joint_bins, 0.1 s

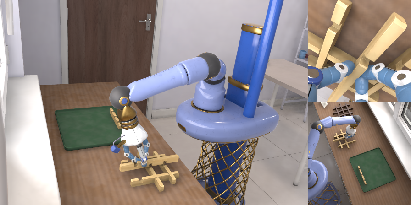R joints -47 67 -57 68 60 90 88, 537 230 828, -30 14 -94, -15 -98 -10, 7, tips 0 -16 146, 6 7 143, -6 7 143. Torso joints 480. Base. Camera 998 979 1436, -50 -77 -40, -86 51 10

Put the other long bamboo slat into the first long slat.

129 129 129 128 129 126 127 0 128 128 128 128 128 128 128 128 128 128 128 128 128
